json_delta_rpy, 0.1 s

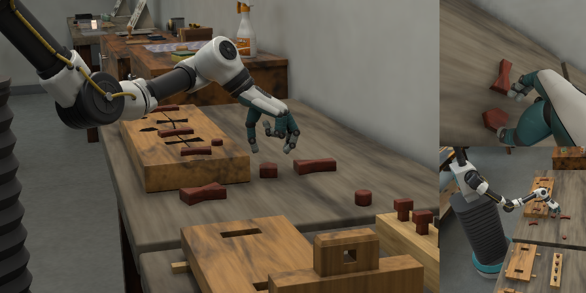R 550 -442 64, 0 1 -100, 48 -88 -1, 51, tips 15 14 125, 24 80 126, 6 80 126, -10 40 66, -21 39 60. Base. Camera -753 -1164 443, 81 53 -24, 54 -84 -5

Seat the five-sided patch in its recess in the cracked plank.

{"arm": {"position": {"x": -1.5, "y": 0.4, "z": -6.2}, "rotation": {"roll": -0.5, "pitch": 0.4, "yaw": -0.1}}}
